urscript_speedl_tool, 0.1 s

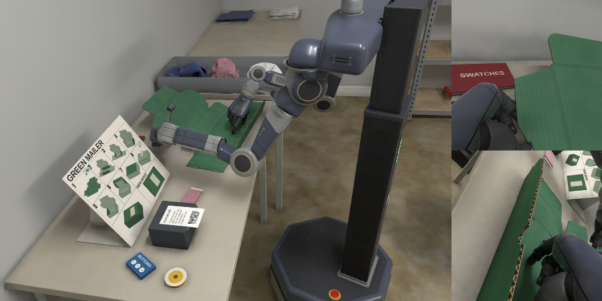R -7 795 1356, -23 96 14, -51 0 -86, 50, tips 15 2 124, 15 90 125, 6 43 74, -10 41 66, -22 39 60. L -296 766 1278, 26 63 73, 95 -3 -31, 2, tips 12 -34 124, 16 -59 125, 6 -44 75, -10 -40 66, -21 -39 60. Base. Camera 812, -4 56 83, 100 8 0

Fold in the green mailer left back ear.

speedl(in_tool([0.000, 0.000, 0.000, 0.00, 0.00, 0.00]), a=5) # right
rq_move(121) # right
set_thumb([0.000, 0.000, 0.000]) # right
set_index([0.000, 0.000, 0.000]) # right
set_middle([0.000, 0.000, 0.000]) # right
set_ring([0.000, 0.000, 0.000]) # right
set_little([0.000, 0.000, 0.000]) # right
speedl(in_tool([0.075, 0.024, 0.030, -0.05, 0.11, 0.23]), a=5) # left
rq_move(248) # left
set_thumb([0.000, 0.000, 0.000]) # left
set_index([0.000, 0.000, 0.000]) # left
set_middle([0.000, 0.000, 0.000]) # left
set_ring([0.000, 0.000, 0.000]) # left
set_little([0.000, 0.000, 0.000]) # left
set_base([0.000, 0.000, 0.00])
